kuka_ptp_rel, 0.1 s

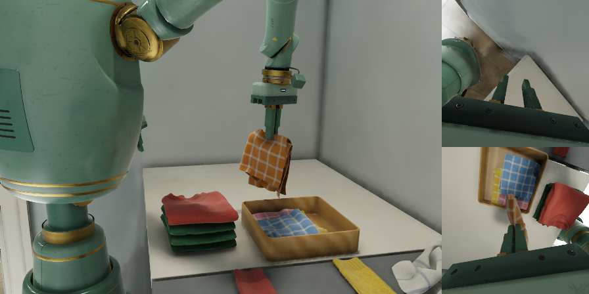R joints 30 121 -51 134 118 -66 -30, 235 -451 1026, -3 4 -100, -93 38 5, 3. L joints 11 3 -34 121 49 -140 -21, 374 88 887, 30 0 -95, 91 -30 29, 30. Torso joints 379. Base. Camera -654 -786 1222, 86 46 -24, 47 -88 1

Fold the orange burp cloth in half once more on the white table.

R: PTP_REL {A1 0.61, A2 1.39, A3 -2.08, A4 -0.12, A5 0.54, A6 1.21, A7 -0.31}
R: GRIP(4.5)
